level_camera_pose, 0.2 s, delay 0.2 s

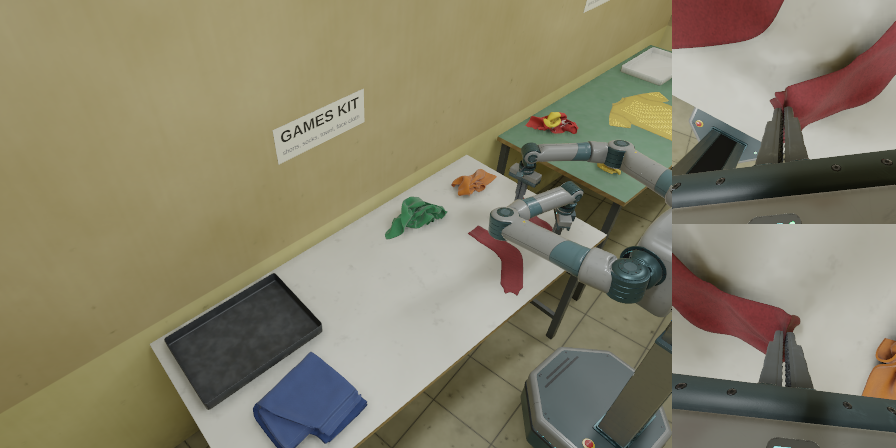R 741 1551 1708, 0 100 0, -68 0 73, 5. L 818 1549 1446, 0 100 0, 19 0 98, 4. Base. Camera 1625, -4 70 72, 100 6 0
R685888677500600500432500573005 L705887612500600500519500598004 B500500500

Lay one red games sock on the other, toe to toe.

R682882673500600500433500575005 L701882607500600500521500598005
